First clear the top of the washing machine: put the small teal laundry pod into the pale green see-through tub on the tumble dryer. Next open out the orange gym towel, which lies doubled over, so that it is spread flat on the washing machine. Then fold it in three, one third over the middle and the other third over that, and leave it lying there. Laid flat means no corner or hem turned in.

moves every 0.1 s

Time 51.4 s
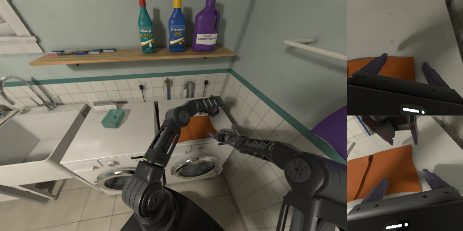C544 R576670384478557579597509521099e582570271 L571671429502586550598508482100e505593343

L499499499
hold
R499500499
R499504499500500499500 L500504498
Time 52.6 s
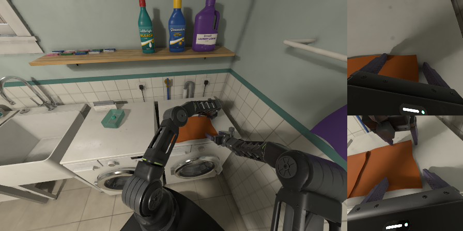C544 R574675384480557580598507520100e579573274 L569676429503586551598507482101e503594344

R489501497 L489501498
R490501498 L491501498
R494500499 L494500499500500501497
R494497498 L495497499
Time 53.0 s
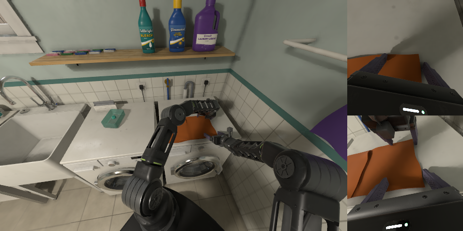C544 R571675384480557579598507520099e578572275 L566676428503586551598507482100e500592344

R494494498500500501494 L495493498500500501492
R495491499500500501500 L496490498500500501500
R497490499500500502486 L496490497500500502491
R498490499500500502500 L497490497500500503500
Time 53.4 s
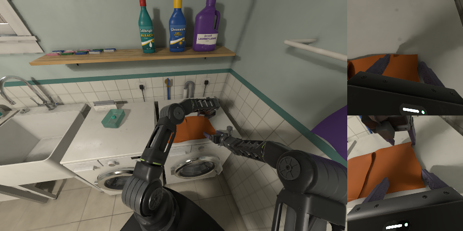C544 R569672384478557579598509520090e578570273 L564673428501586550598509482083e499590344

R497491498500500502478 L498490497501500503488
R497490499499500503500 L497490496501500503500
R498490499499500503482 L496491496500500503483
R498493499500500503500e504499498 L497492497501500503500
